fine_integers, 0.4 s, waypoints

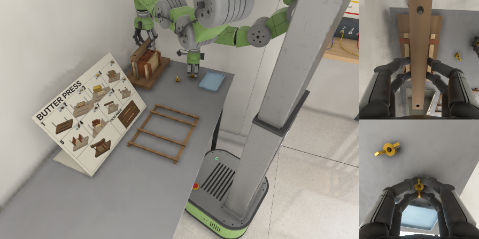R 390 -157 20, 0 0 -100, 46 -89 0, 0, tips 19 -6 145, 18 7 145, -18 7 145, -18 -6 145. L 619 -47 172, 1 1 -100, -96 -29 -1, 25, tips 18 20 146, 18 -21 145, -18 -21 146, -18 20 146. Base. Camera -200 742 819, 41 -54 -74, -79 -61 0
39008,-15685,2019,30530,7370,-66,0,1867,-633,14507,1842,668,14533,-1842,664,14542,-1842,-643,14543,61871,-4712,17221,-25106,18653,39,2520,1768,1976,14584,1842,-2144,14518,-1842,-2137,14578,-1842,1990,14566,0,0,0

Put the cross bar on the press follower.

39024,-15694,2021,30519,7366,-70,45,1863,2145,12622,1842,-3378,11403,-1842,-3343,11443,-1842,3361,11442,61890,-4672,16983,-25102,18650,39,1032,1752,-646,13376,1942,1539,12440,-1742,1659,12583,-1742,-1694,12652,-3,-2,0
